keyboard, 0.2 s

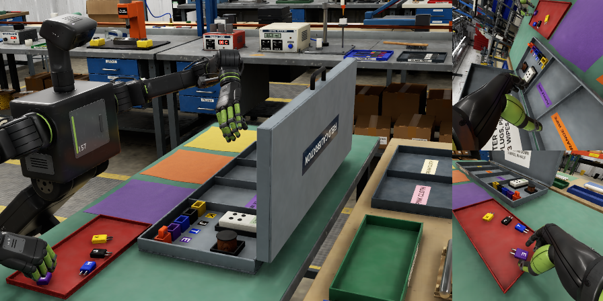R -440 636 1055, -1 88 47, 100 0 2, 21, tips 15 21 125, 15 72 125, 7 44 74, -10 40 66, -21 39 60. L 8 497 1529, 38 91 -17, 42 -1 91, 90, tips 15 6 124, 21 -99 126, 4 -100 126, -13 -100 122, -28 -100 105. Base. Camera 679, -2 34 94, 100 5 0

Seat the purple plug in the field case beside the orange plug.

R> f6 x1
